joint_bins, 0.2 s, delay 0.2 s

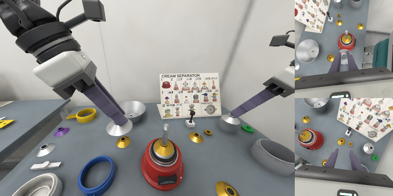R joints 129 76 -92 111 -73 96 13, 426 -342 1011, 37 17 -91, 43 -90 1, 46. L joints 140 42 -101 110 -47 72 -2, 372 56 1045, 15 -42 -90, -94 -34 0, 24. Torso joints 210. Base. Camera 161 -5 1208, 89 -5 -46, -5 -100 0

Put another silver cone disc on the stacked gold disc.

128 128 128 127 128 129 128 92 127 100 126 111 130 119 134 28 127 128 128 128
